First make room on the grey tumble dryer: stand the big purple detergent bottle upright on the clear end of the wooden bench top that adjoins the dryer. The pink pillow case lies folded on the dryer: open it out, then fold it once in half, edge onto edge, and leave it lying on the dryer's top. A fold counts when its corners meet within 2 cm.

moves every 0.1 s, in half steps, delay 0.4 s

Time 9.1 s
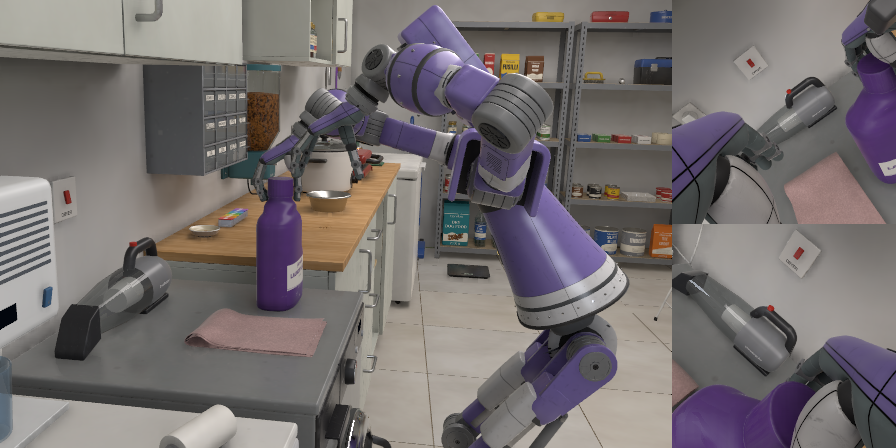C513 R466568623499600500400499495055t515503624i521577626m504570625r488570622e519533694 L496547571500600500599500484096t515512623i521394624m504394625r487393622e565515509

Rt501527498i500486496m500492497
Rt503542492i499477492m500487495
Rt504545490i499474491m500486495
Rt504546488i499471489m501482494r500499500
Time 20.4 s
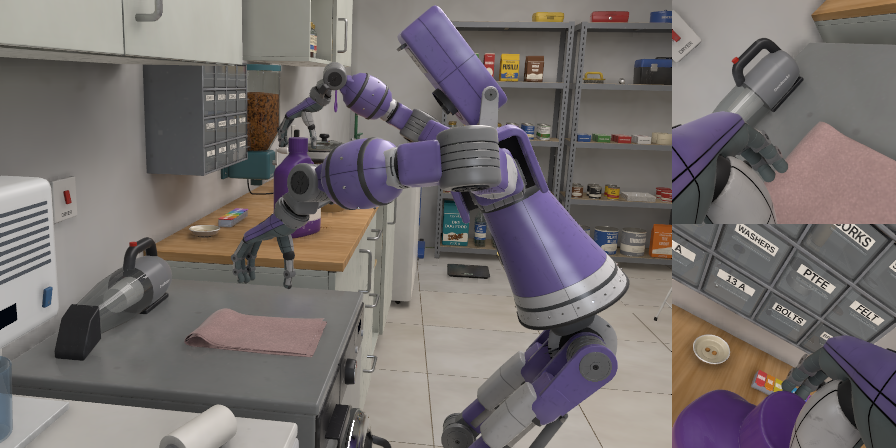C513 R471548744500600500405500532085t515497625i521596625m503596626r488597622e560537742 L468597559500600500587500451071t515496624i521410625m504410625r488409622e549532507

R536484402500478500500
R540494397500478500500
R539500393501478498500
R537506392501478498500e503494499
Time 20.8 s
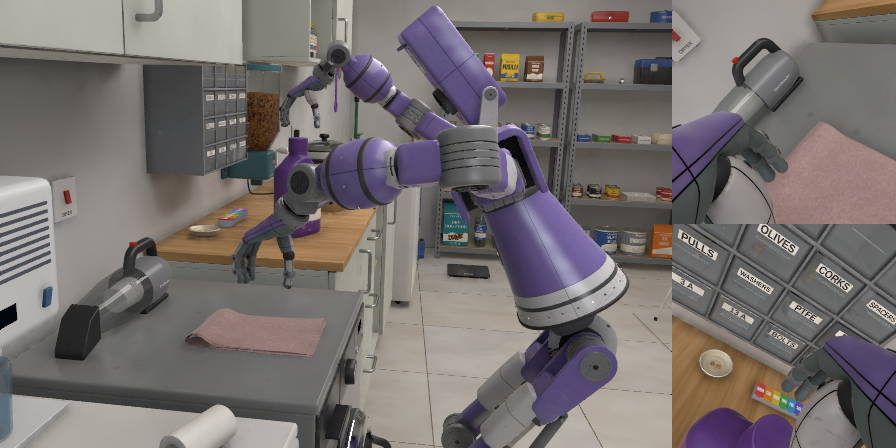C513 R473534739500600500405500530084t515497625i521596625m503596626r488597622e556530739 L468597559500600500587500451071t515496624i521410625m504410625r488409622e549532507

R528524395497478501500
R517542402497480503500
R509558408497480503500
R502566408497480503500 L497504501
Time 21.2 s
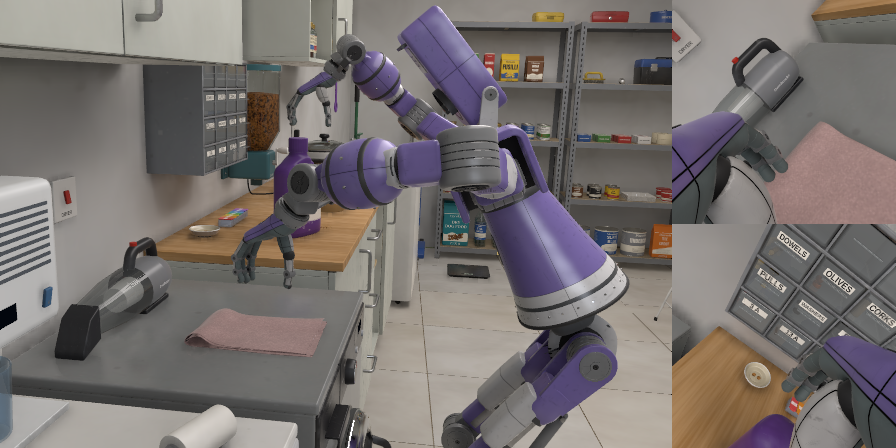C513 R482532714499600501401499512084t515497625i521596625m503596626r488597622e558530740 L468597559500600500587500451071t515496624i521410625m504410625r488409622e549532507

R502568410498480506500 L489518513503500503500
R502570410498480506500 L477534524506500508500
R502570410496480505500 L472542531507500511500
R501568411496480505500e471518486 L472542531506500513500
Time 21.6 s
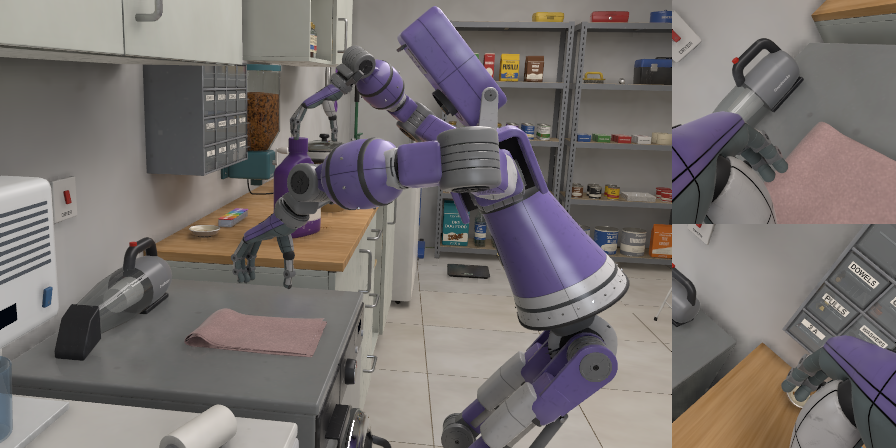C513 R485541693497600500400497497084t515497625i521596625m503596626r488597622e557532740 L468597559500600500587500451071t515496624i521410625m504410625r488409622e549533507

R503568412498480506500 L472542531506500513500
R504568410498480506500 L472542531506500513500
R503568412498480506500 L475544529507500511500
R502568410498480506500 L476544528507500511500
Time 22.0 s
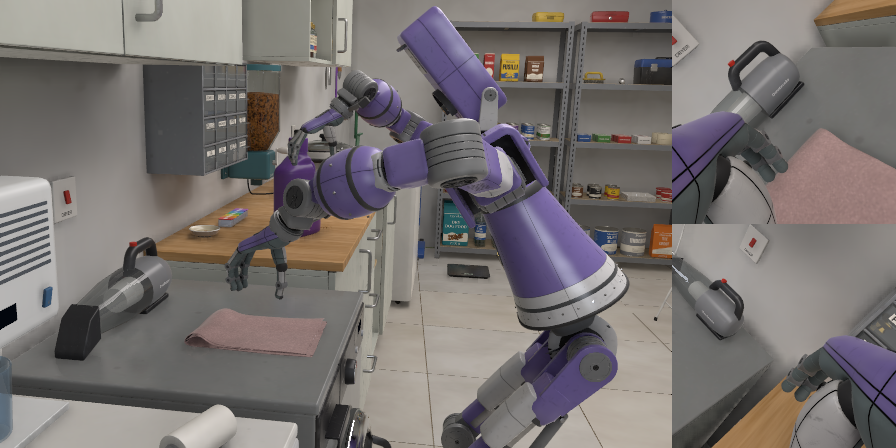C513 R485556673493600498402493483084t515497625i521596625m503596626r488597622e552538738 L463604564494600504587507452071t515496624i521410625m504410625r488409622e544531509

R502568410498480506500 L483544518
R503566412498482506500 L491540507
R504568410497480508500 L497532503
R503562418497482508500e461534453 L500522500
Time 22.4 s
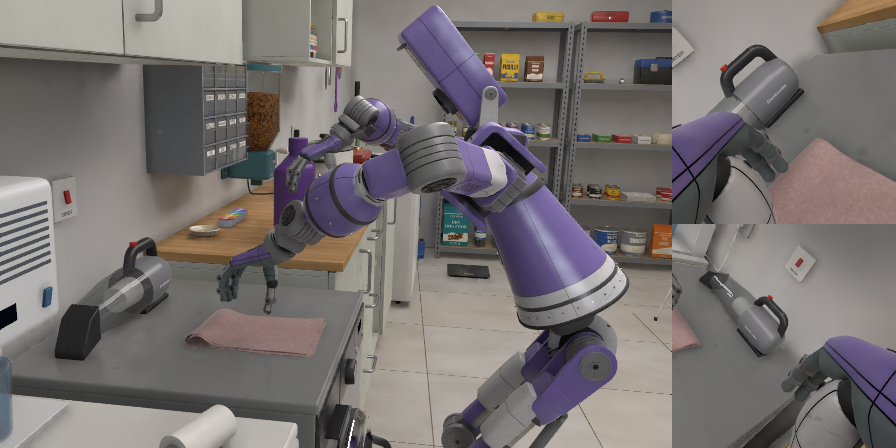C513 R485571654489599496406488468084t515497625i521596625m503596626r488597622e544543733 L457613571486599508586516452071t515496624i521410625m504410625r488409622e536533513

R501540449499488504500 L501512498
R500512483
hold
hold
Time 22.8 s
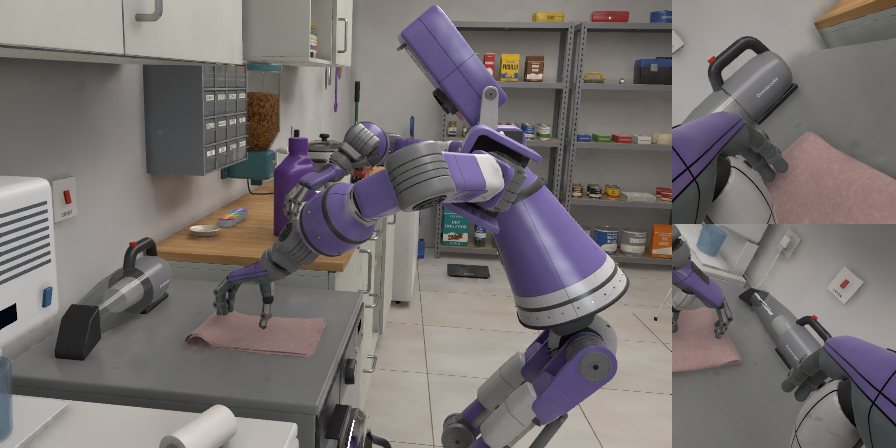C513 R486586634485599493412484455084t515497625i521596625m503596626r488597622e533551724 L455621573484598509586518452071t515496624i521410625m504410625r488409622e532541514

hold
hold
R499502502
R499504504
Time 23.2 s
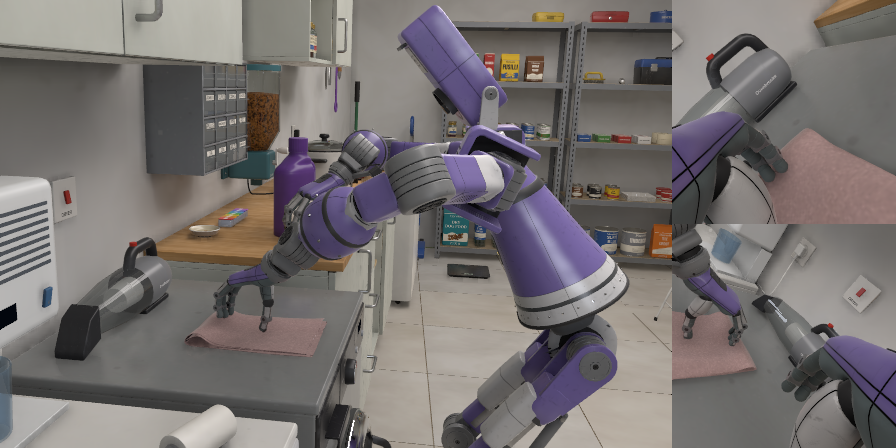C513 R486589630485598492414483452084t515497625i521596625m503596626r488597622e530553720 L455622573484598509586519452071t515496624i521410625m504410625r488409622e532542514

R499504504
hold
hold
hold
L500502500
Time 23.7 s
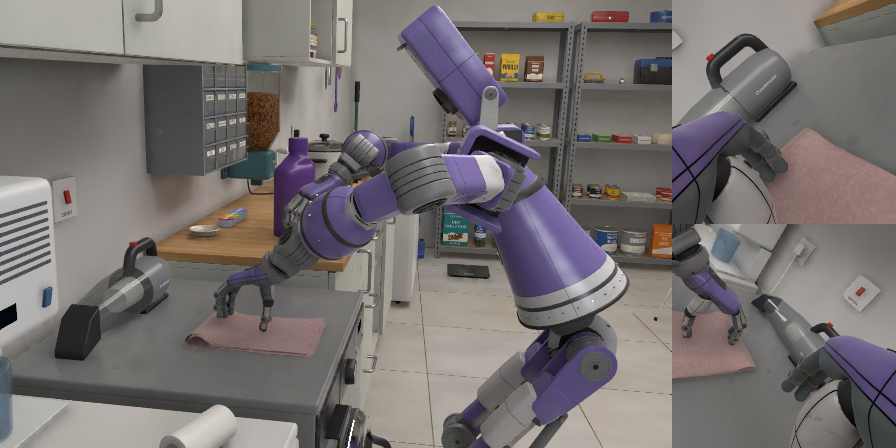C513 R486589630485598492414483452084t515497625i521596625m503596626r488597622e531553720 L455622573484598509586519452071t515496624i521410625m504410625r488409622e532542514

L500504500
L499506502
hold
L500504500
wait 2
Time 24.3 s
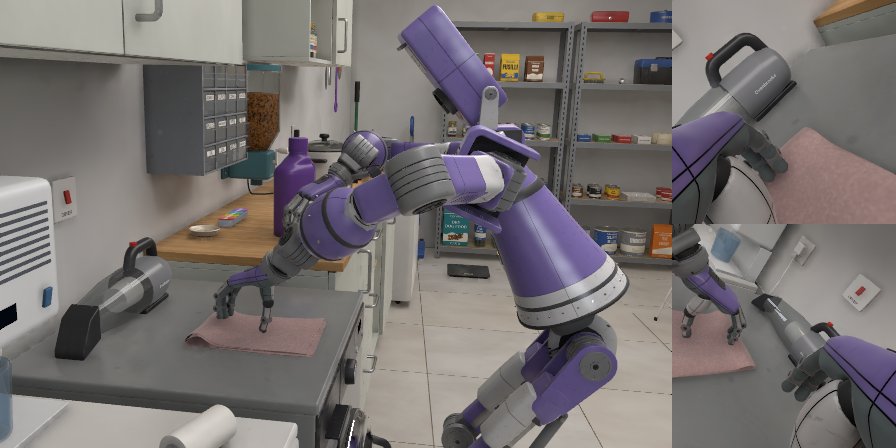C513 R486589631485598492414483452084t515497625i521596625m503596626r488597622e531554720 L455623573484598509586519452071t515496624i521410625m504410625r488409622e532542514

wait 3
L500502500
L497504501t500501501
L497506501
L500506500
hold
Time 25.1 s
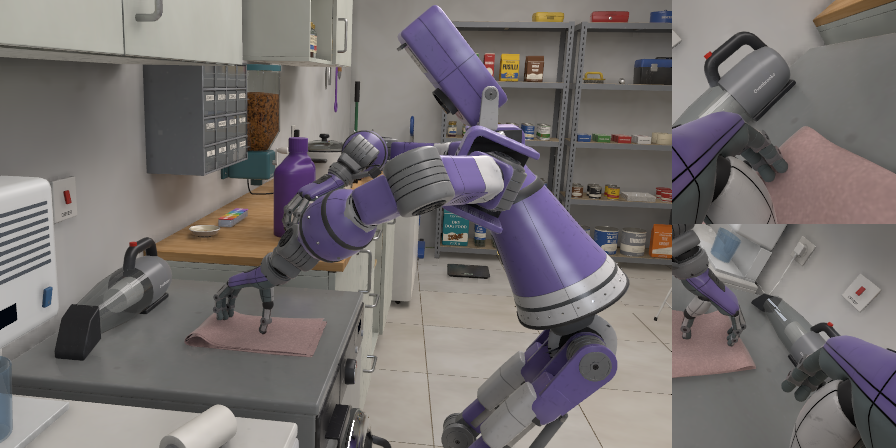C513 R486589631485598492414483452084t515497625i521596625m503596626r488597622e531554720 L455623573484598509586519452071t515496624i521410625m504410625r488409622e532543514

hold
R497500501 Lt501500500
L503506497501500503500
L510506495
L522506493t501500499
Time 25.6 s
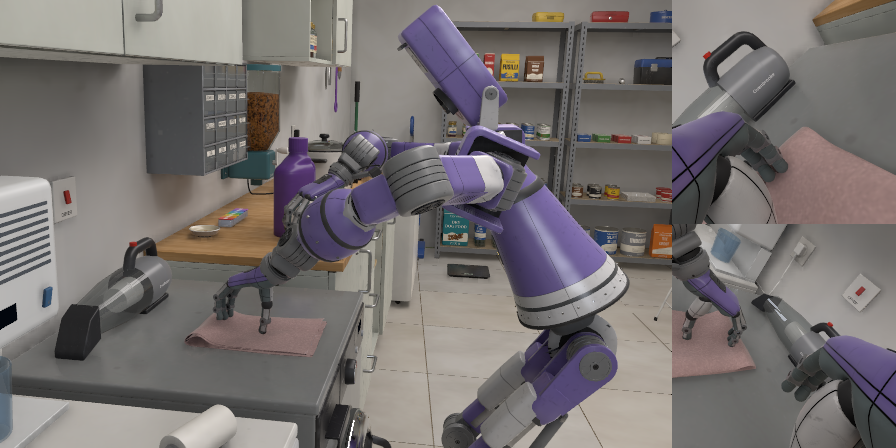C513 R486589631485598492414483452084t515497625i521596625m503596626r488597622e531554720 L455623574484598509586518452072t514497625i521410625m504410625r488409622e531543515

L531506490t502502499
L538508488
L538508488t502505500
L538508488t502507500
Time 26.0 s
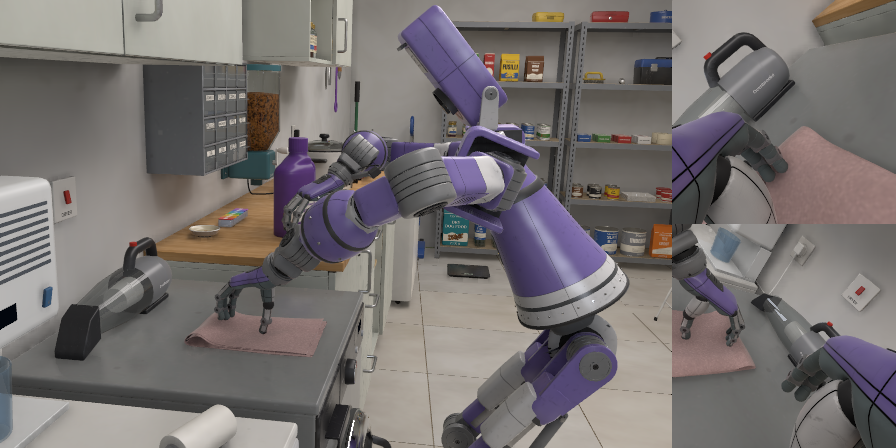C513 R485589631485598492414483452084t515497625i521596625m503596626r488597622e531554721 L456623573483598509586519452068t514494625i521410625m504410625r488409622e532543514

L540510488t502508500
L542512489t502509500
L541512487t503510500
L536512487t503511500
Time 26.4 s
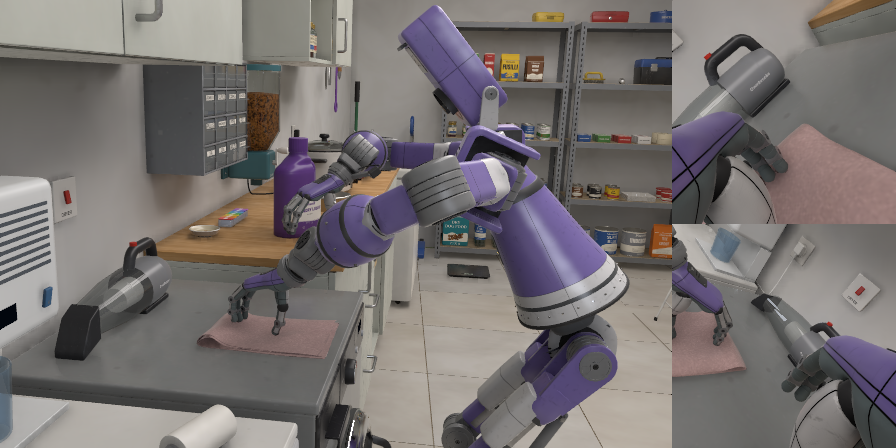C513 R485589631485598492414483452084t515497625i521596625m503596626r488597622e531554721 L463623571483598509586519452066t514492624i521410625m504410625r488409622e539546509

L532512488t503511500
L524512491t503512500
L515512493
Lt504511499
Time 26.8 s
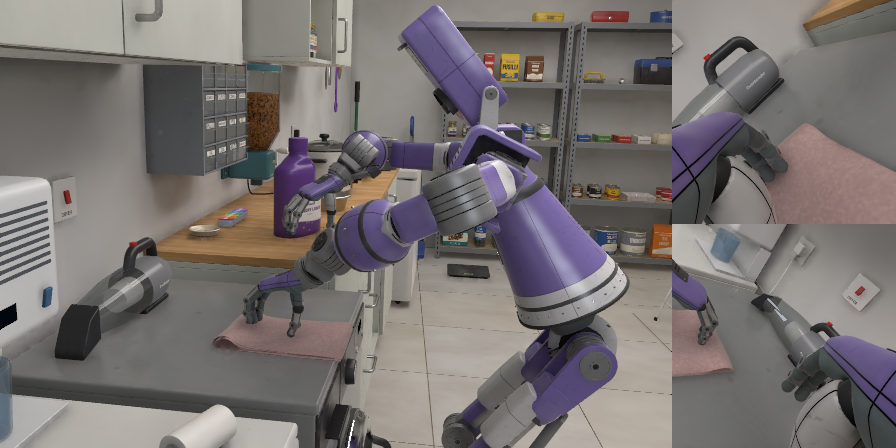C513 R485589631485598492414483452084t515497625i521596625m503596626r488597622e531554721 L471623569483598509586519452067t514492624i521410625m504410625r488409622e546548505

Lt504511499
hold
Lt505510499
hold
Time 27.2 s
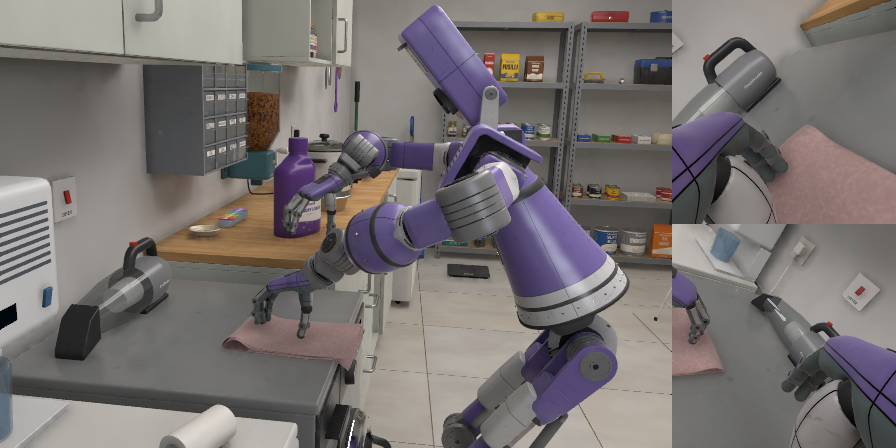C513 R485589631485598492414483452084t515497625i521596625m503596626r488597622e531554721 L475623568483598509586519452070t514495625i521410625m504410625r488409622e551550504

R501502496t500501500i500498500m501498500r500498500
R508516484500496500500t500507500i500493500m501493500r500493500 L502502494
R517534470497492501500t500511500i500489500m500488500r500488500 L504490495
R521540463497490501500t500510500i500489500m500488500r500488500 L501476496t503505499
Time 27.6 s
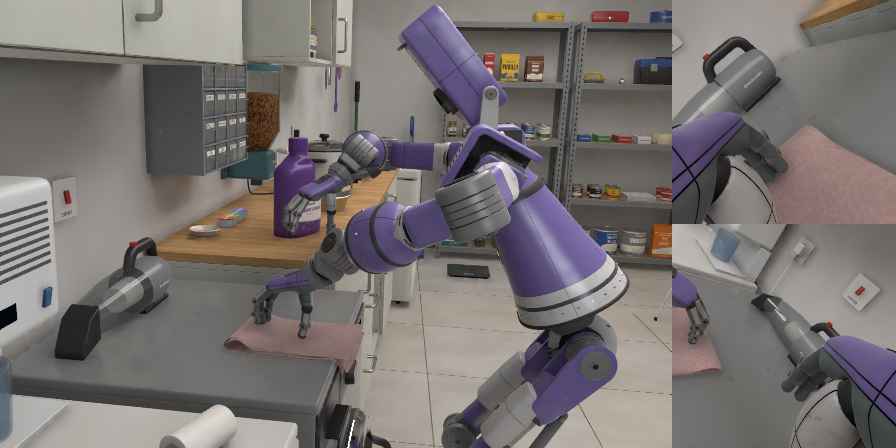C513 R485589631485598492414483452084t515497625i521596625m503596626r488597622e531554721 L475623568484598509586519452072t514497625i521410625m504410625r488409622e551550504

R524542462499488502500t500510500i500489500m500488500r500488500 L505466498t499497500
R524542462499488504500t500510500i500488500m500488500r500488500 L534472493506500508500t497493500
R524542462499488504500t500509500i500488500m500488500r500488500 L570486486509500516500t497492501
R526540460499488502500t500509500i500488500m500487500r500488500 L590492485512500521500t498495500
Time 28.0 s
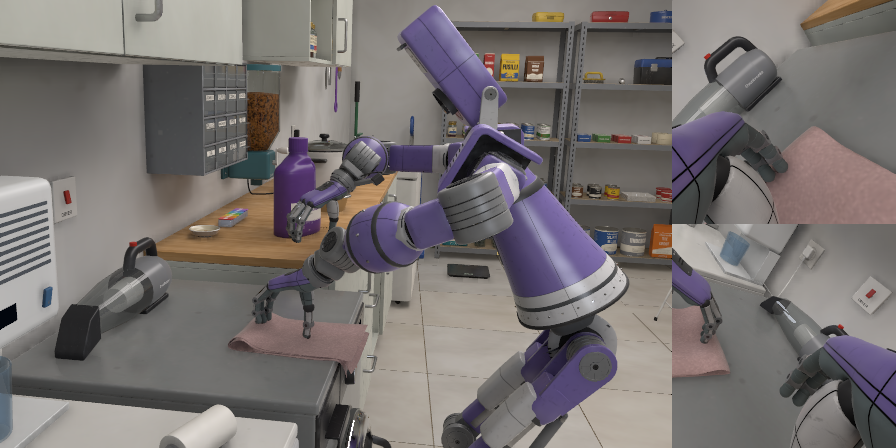C513 R488594627485598490416482449067t515506625i521587626m504587626r488587622e530556719 L475622568484598509586519452079t519505624i521410625m504410625r488409622e552551503

R523538464497488501500t500510500i500487500m500487500r500488500 L590496485512500521500e653560511
R514528479t500511500i500487500m500488500r500488500 L584500485511500518500t499499500
R505512493t500512500i500494500m500494500r500494500 L575502486507500515500
Rt500510499i500497499m500498499r500495500 L556508490506500508500
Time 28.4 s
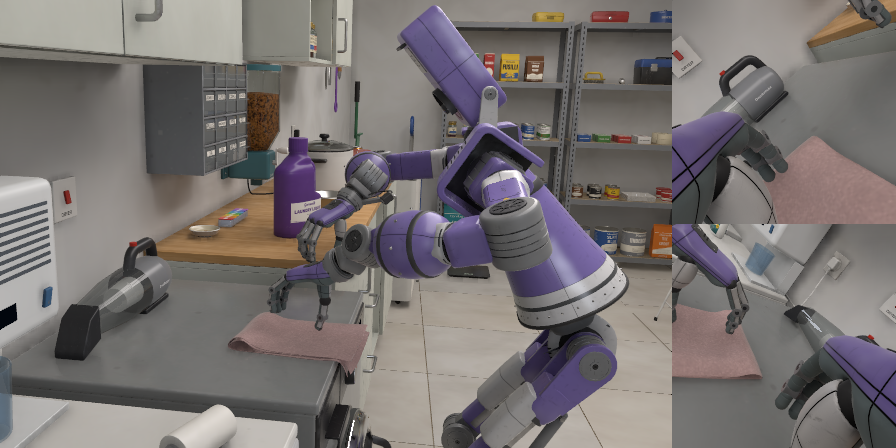C513 R493603618484598488421480442040t515517625i521573626m504572626r488572622e528563715 L485617566476596514584528453073t516498624i521410625m504410625r488409622e568560500

Rt501510497i500493498m500495498 L541516493
Rt500502500i500498500m500498500 L522514497
Rt500502500i500499500m500499500 L509506499
Rt501514495i499494497m500497498
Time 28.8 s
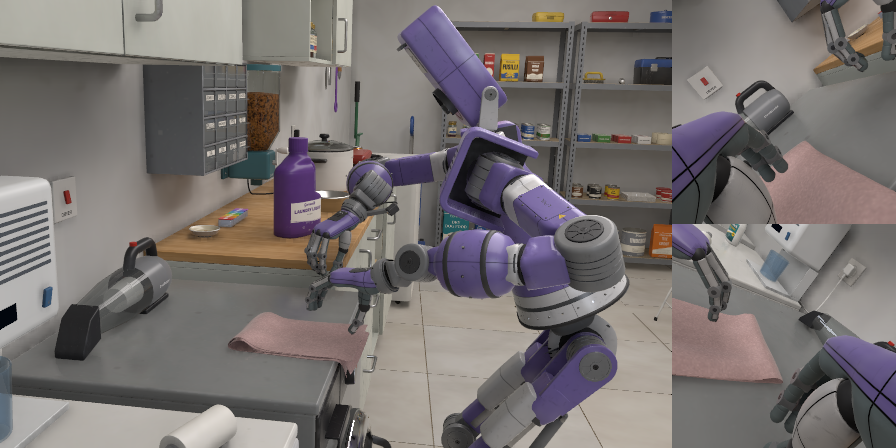C513 R495608614484598487424479439015t515530625i521560626m504559626r488560622e527567712 L502616563463591520579542456071t515497624i521410625m504410625r488409622e598568504

Rt500501500i500500501m500501500
Rt500507498i500496499m500498500
Rt500506498i500496499m500498500 L498502499
Rt499496502i500502501m500501501 L498510499
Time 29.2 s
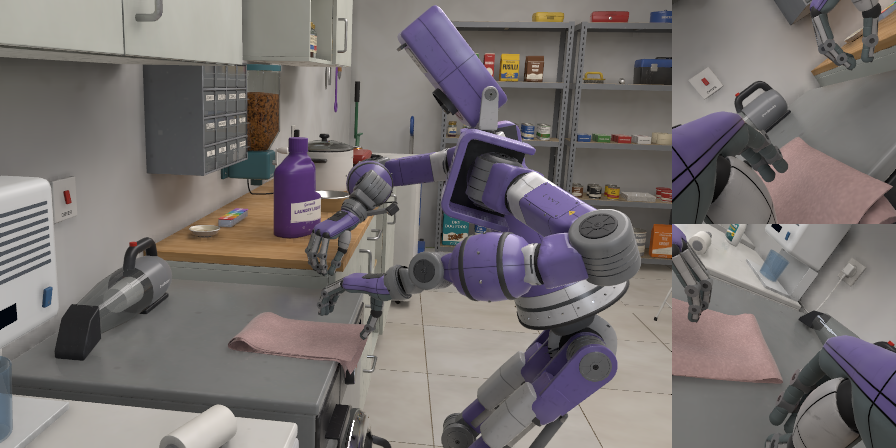C513 R495608614484598487424479439006t515536624i521557625m504557625r488558622e527567712 L506618562463590521579543456071t515496624i521410625m504410625r488409622e605566505

Ri500504501 L499518502
Rt500494502 L499520502
L497520501
L498520499
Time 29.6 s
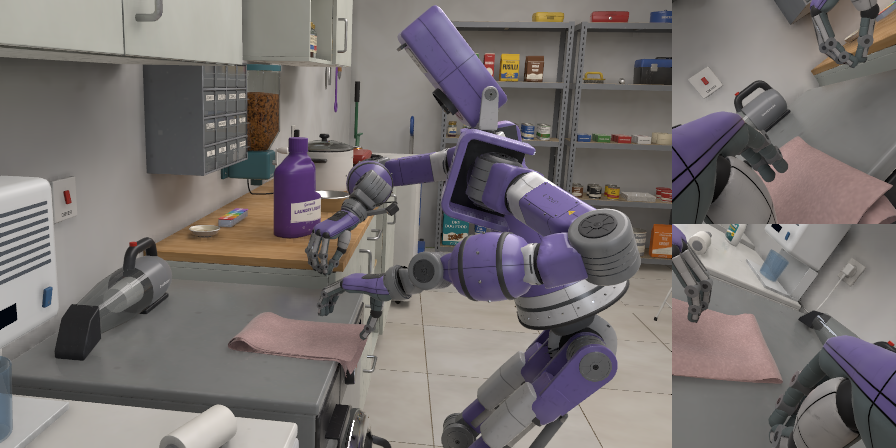C513 R495608614484598487424479439000t515543622i521554624m504554624r488558622e527567712 L506619562463591521579542456071t515496624i521410625m504410625r488409622e604566505

L498522499
L496520501
L493518502
L489514502
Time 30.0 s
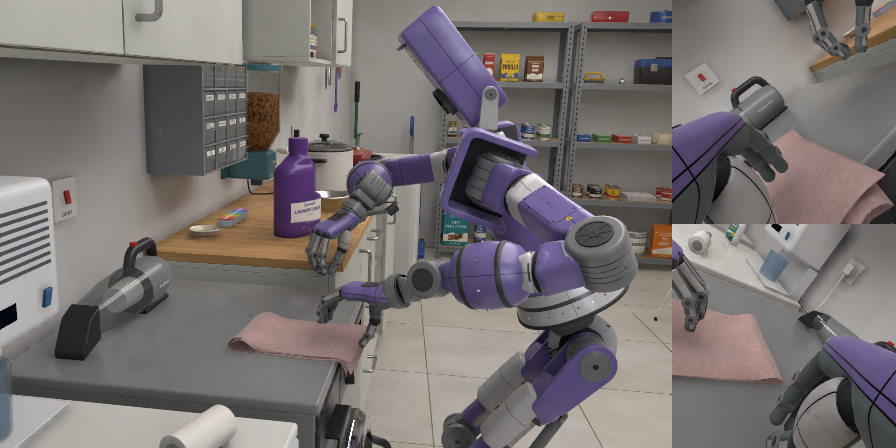C513 R495608614484598487424479439006t515537624i521557625m504557625r488558622e527567712 L505623563463591521579542456071t515496624i521410625m504410625r488409622e604568506

L484508503
L482502502
L482496502
L489488502
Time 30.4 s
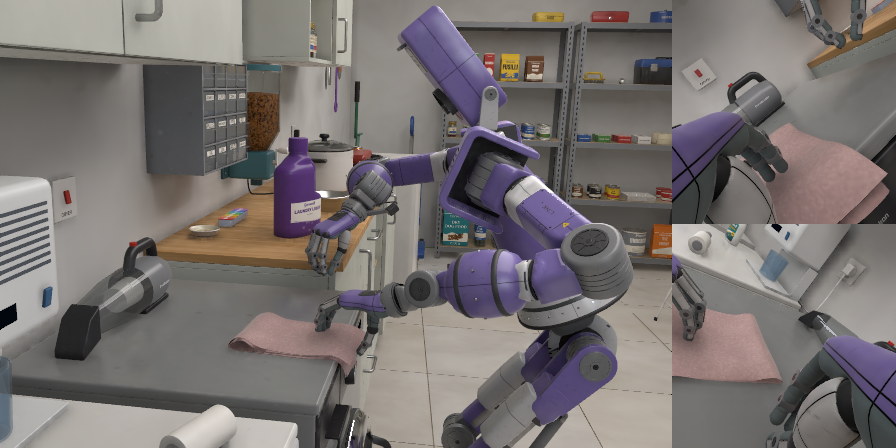C513 R495608614484598487424479439006t515536624i521557625m504557625r488558622e527567712 L504627563463591521579542456071t515496624i521410625m504410625r488409622e603572506

L496482501
L500480500
L500480500
L498486499
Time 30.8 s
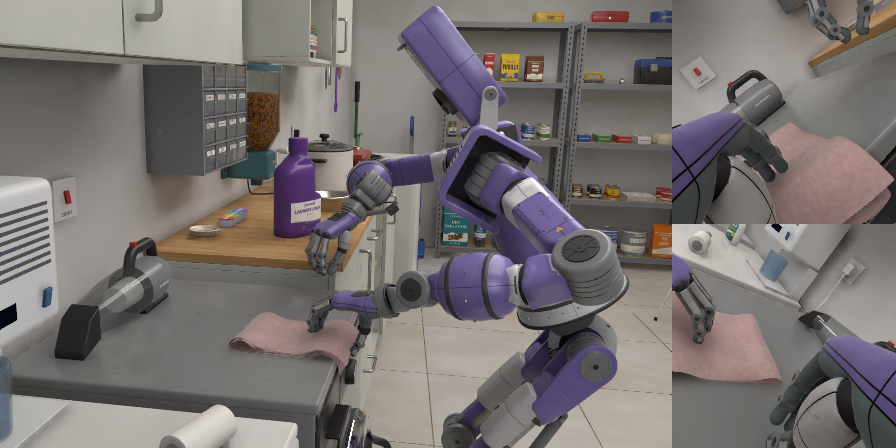C513 R495608614484598487424479439006t515536624i521557625m504557625r488558622e527567712 L501627563463591521579542456071t515497624i521410625m504410625r488409622e599574506

hold
L500500500
hold
hold
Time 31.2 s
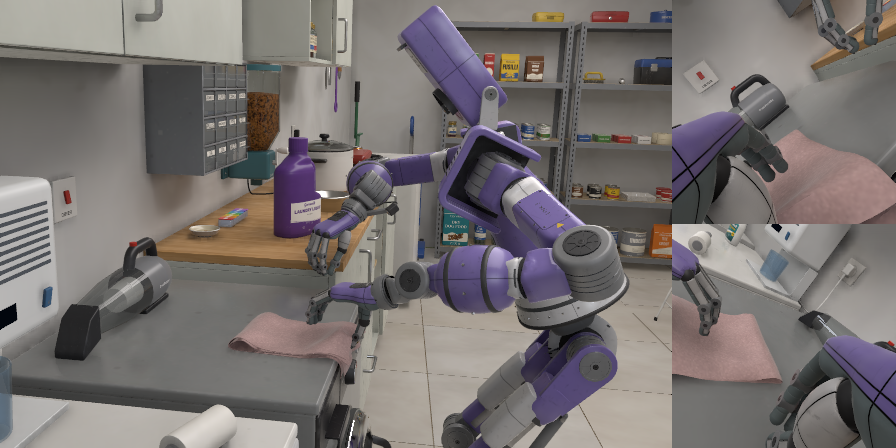C513 R495608614484598487424479439006t515536624i521557625m504557625r488558622e527567712 L500623563463591521579542456071t515497624i521410625m504410625r488409622e599572505

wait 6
L507498498
L516498497
L520498498
L518498498
L518500498
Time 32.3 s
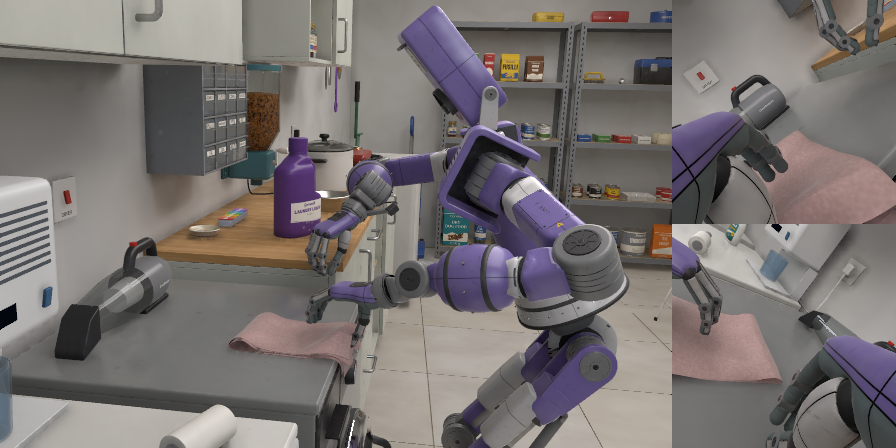C513 R495608614484598487424479439006t515536624i521557625m504557625r488558622e527567712 L500623563463591521579542456071t515497624i521410625m504410625r488409622e599572505

L518502498
L511500498
hold
hold
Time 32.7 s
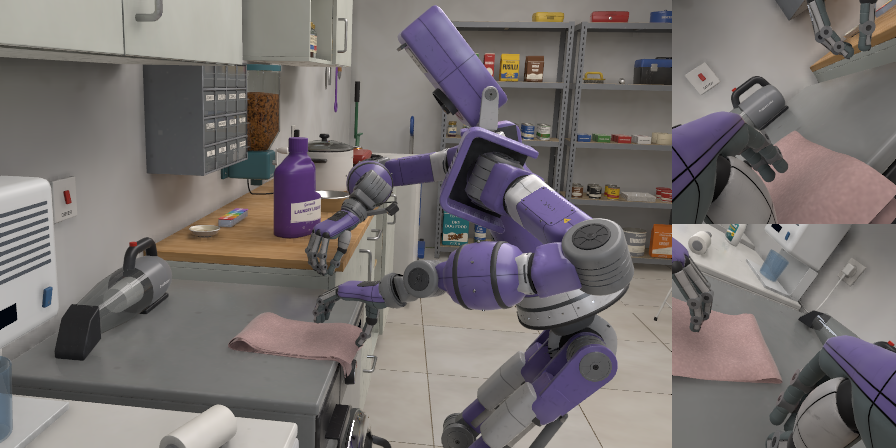C513 R495608614484598487424479439006t515536624i521557625m504557625r488558622e527567712 L504622563463591521579542456071t515497624i521410625m504410625r488409622e602570506

L500502500
hold
L500500500
hold
hold
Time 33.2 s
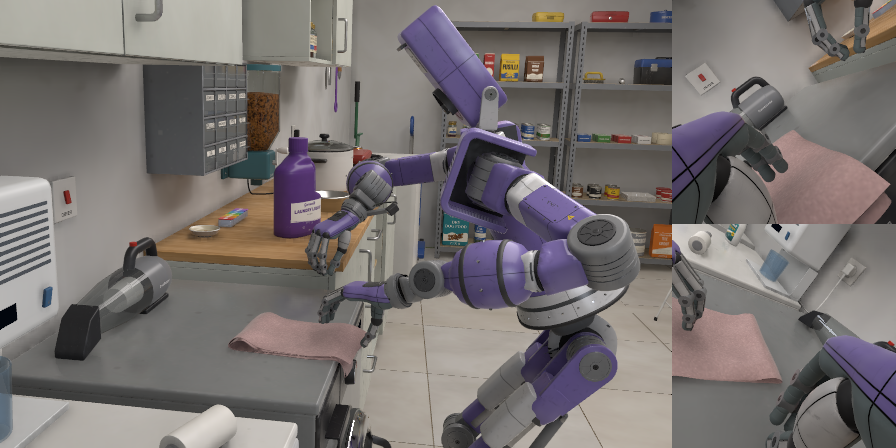C513 R495608614484598487424479439006t515536624i521557625m504557625r488558622e527567712 L506622562463591521579542456071t515497624i521410625m504410625r488409622e605568506

L500502500
L500510500
L500520500
L500524500
L497524501
L493522502
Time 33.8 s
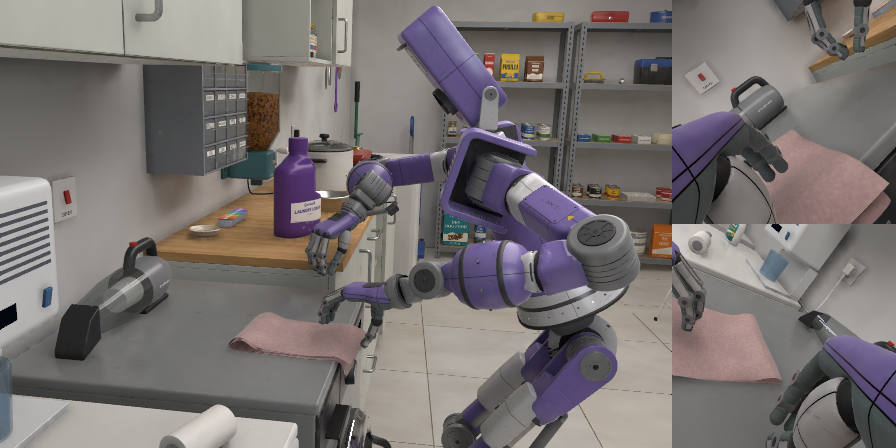C513 R495608614484598487424479439006t515536624i521557625m504557625r488558622e527567712 L506623562463591521579542456071t515497624i521410625m504410625r488409622e605568506

L487516502
L480508502
L478504503
hold
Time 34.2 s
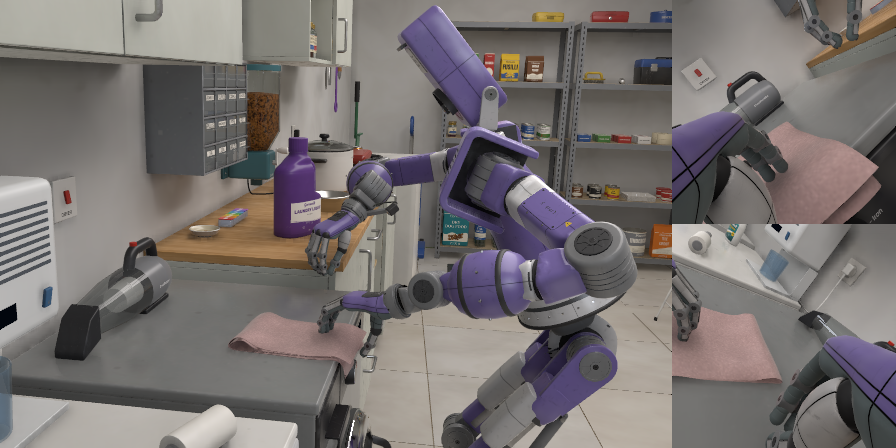C513 R495608614484598487424479439006t515536624i521557625m504557625r488558622e527567712 L506628562463591521579542456071t515497624i521410625m504410625r488409622e604571507

L496500501
hold
hold
hold
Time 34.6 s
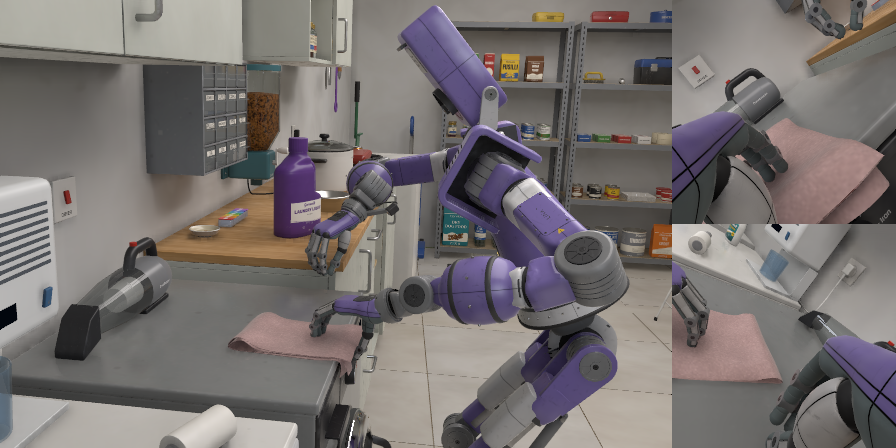C513 R495608614484598487424479439006t515536624i521557625m504557625r488558622e527567712 L502630563463591521579542456071t515497624i521410625m504410625r488409622e600575506

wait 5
L502490501
L502480501
L497478501
L493478502
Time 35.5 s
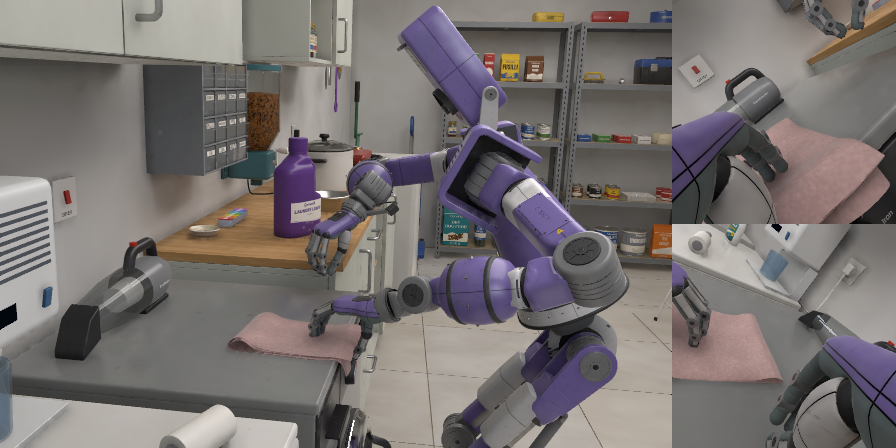C513 R495608614484598487424479439006t515536624i521557625m504557625r488558622e527567712 L502630563463591521579542456071t515497624i521410625m504410625r488409622e600575506

L491478501
L491480501
L494488500
hold
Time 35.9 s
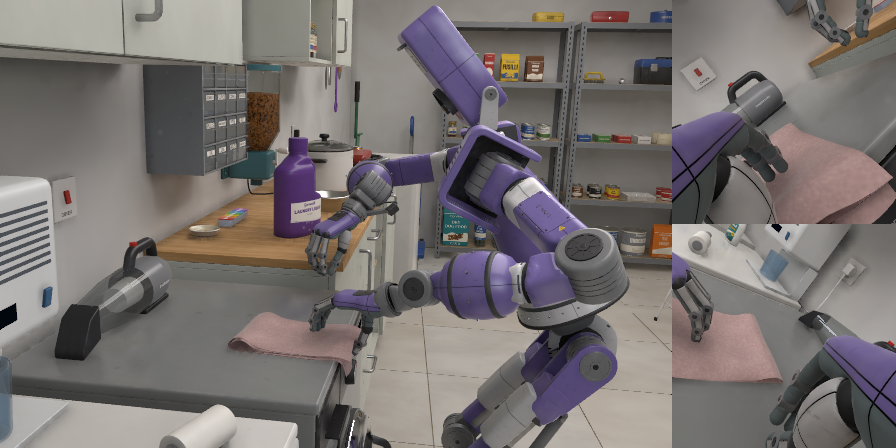C513 R495608614484598487424479439006t515536624i521557625m504557625r488558622e527567712 L502626563463591521579542456071t515497624i521410625m504410625r488409622e600573506

L500498500
hold
hold
hold
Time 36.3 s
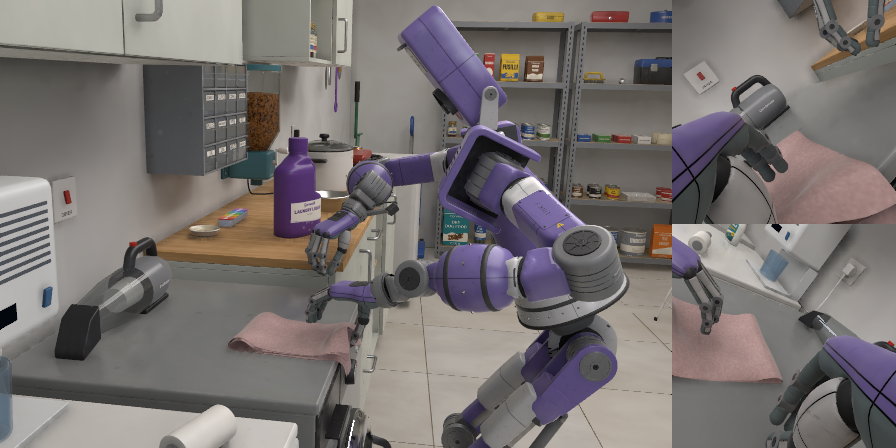C513 R495608614484598487424479439006t515536624i521557625m504557625r488558622e527567712 L500622563463591521579542456071t515497624i521410625m504410625r488409622e599572505

hold
hold
hold
hold
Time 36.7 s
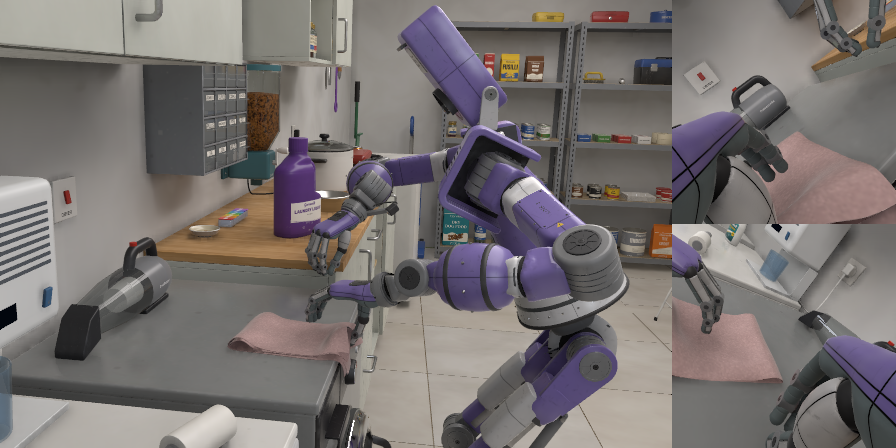C513 R495608614484598487424479439006t515536624i521557625m504557625r488558622e527567712 L500622563463591521579542456071t515497624i521410625m504410625r488409622e599572505

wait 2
L502498501t500495500i500506500m500505500r500505500
L503496499
L503494497t500495500i500506500m500505500r500505500
L503492497t500495500i500506500m500505500r500505500
L503492497t500495500i500505500m500505500r500505500
L503494497t500495500i500505500m500505500r500505500
L503492499t500496500i500505500m500505500r500505500
L503492499t500496500i500505500m500505500r500505500
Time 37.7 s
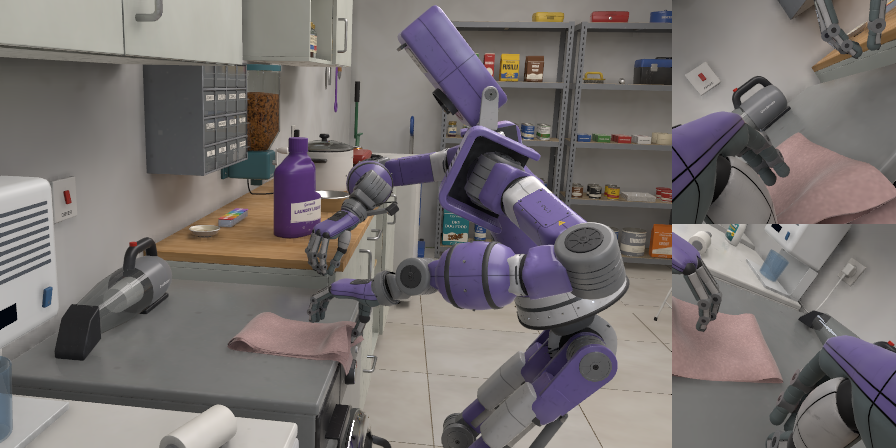C513 R495608614484598487424479439006t515536624i521557625m504557625r488558622e527567712 L501621563463591521579542456061t515492624i521417625m504416625r488415622e599571505

L503492497t500496500i500505500m500505500r500505500
L503492497t500496500i500505500m500505500r500505500
L505498498t500496500i500504500m500505500r500505500
L505502498t500496500i500504500m500505500r500505500
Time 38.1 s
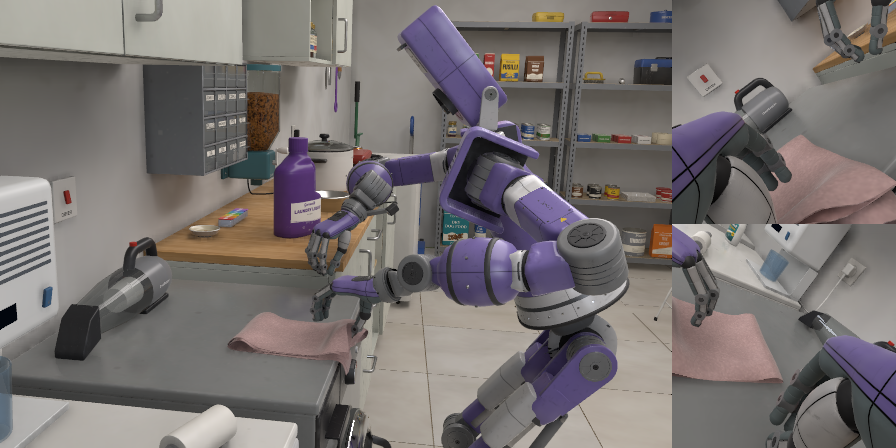C513 R495608614484598487424479439006t515536624i521557625m504557625r488558622e527567712 L501619562463591521579542456049t515486624i521423625m504422625r488421622e600569505

L505502498t500496500i500504500m500505500r500505500
L505502498t500496500i500504500m500505500r500505500
L505504498t500496500i500504500m500505500r500505500
L505504498t500495500i500504500m500505500r500505500
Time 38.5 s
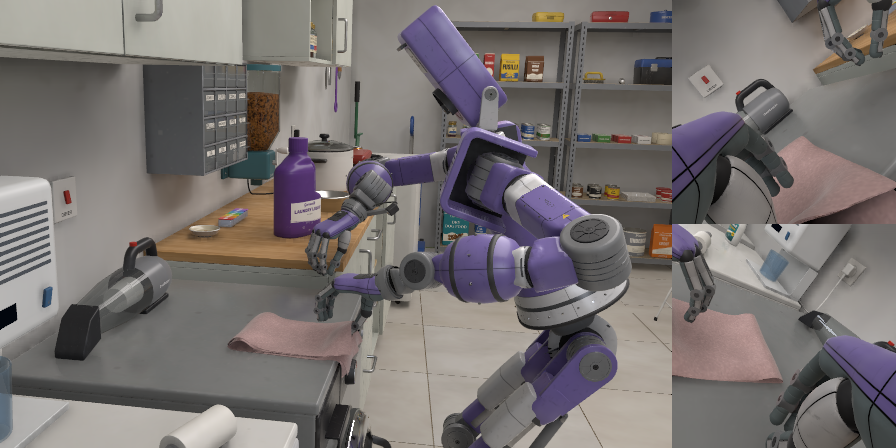C513 R495608614484598487424479439006t515536624i521557625m504557625r488558622e527567712 L502619562463591521579542456038t515482624i521429625m504428625r488427622e601568505

L505502498t500495500i500504500m500505500r500505500
L505502498t500495500i500504500m500505500r500505500
L505504498t500495500i500505500m500505500r500505500
L504504495t500495500i500505500m500505500r500505500
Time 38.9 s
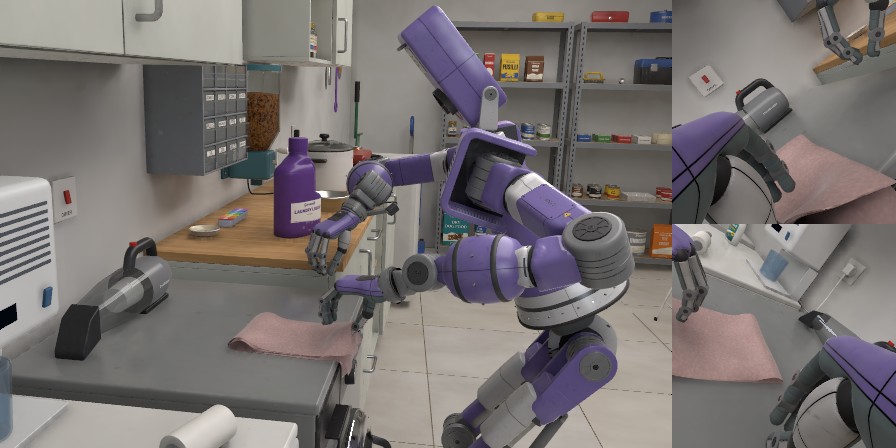C513 R495608614484598487424479439006t515536624i521557625m504557625r488558622e527567712 L503619561463591521579542456029t515478624i521433625m504434625r488433622e602567505

L504502495t499495500i500505500m500505500r500505500
L505502498t499495500i500505500m500505500r500505500
L505502498t500495500i500505500m500505500r500505500
L505502498t500495500i500505500m500506500r500505500
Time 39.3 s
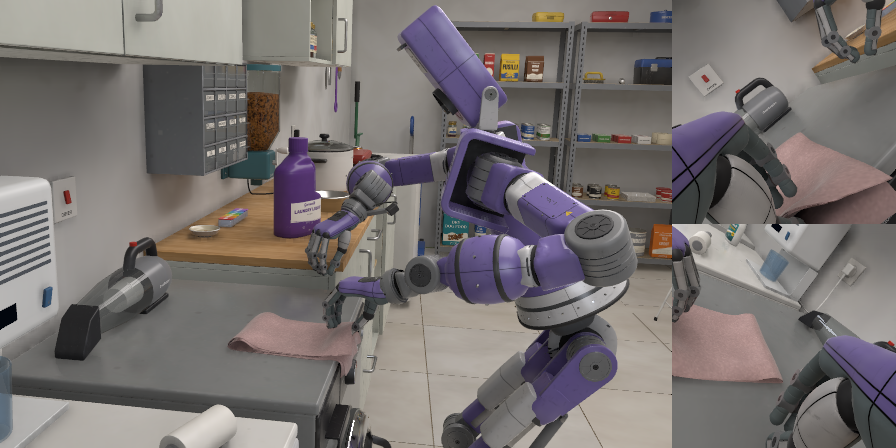C513 R495608614484598487424479439006t515536624i521557625m504557625r488558622e527567712 L504620561463591521579542456017t516472624i521439625m504440626r488439622e603566505

L505502498t500495500i500505500m500506500r500505500
Lt500495500i500506500m500506500r500505500
Lt500494500i500506499m500504499r500505500
Lt500492499i500506498
